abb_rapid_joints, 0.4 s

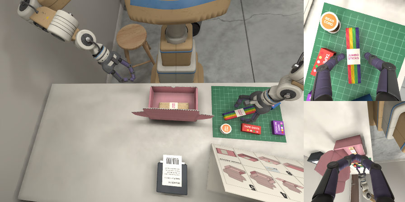R joints 63 59 -64 129 -66 -6 -7, 342 -186 970, 19 52 -83, -94 35 1, 0, tips 0 -4 146, 0 7 147. L joints 77 46 -105 79 -48 8 141, 438 303 822, 10 -33 -94, -95 -30 0, 50, tips 0 34 146, 0 -33 147. Torso joints 548. Base. Camera 659 20 1573, -33 -16 -93, -8 99 -15
T_ROB_R: MoveAbsJ [63.4,59.0,-63.9,128.8,-66.2,-6.4,-6.7], vmax, fine, tool0;
T_ROB_R: g_MoveTo 0.0;
T_ROB_R: Set_thumb [0.0,-3.9,145.6];
T_ROB_R: Set_index [0.0,7.1,146.8];
T_ROB_L: MoveAbsJ [77.0,46.3,-105.3,78.6,-48.0,8.3,140.7], vmax, fine, tool0;
T_ROB_L: g_MoveTo 50.0;
T_ROB_L: Set_thumb [0.0,33.8,145.8];
T_ROB_L: Set_index [0.0,-32.8,146.5];
Set_torso [548.5];
Set_base [0.0,0.0,0.0];

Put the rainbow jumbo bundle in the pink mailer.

T_ROB_R: Set_thumb [0.0,6.9,140.0];
T_ROB_R: Set_index [0.0,-11.7,137.6];
T_ROB_L: MoveAbsJ [77.0,46.4,-105.2,78.7,-47.9,8.2,140.7], vmax, fine, tool0;
T_ROB_L: g_MoveTo 39.7;
T_ROB_L: Set_thumb [0.0,28.8,145.8];
T_ROB_L: Set_index [0.0,-27.8,146.5];
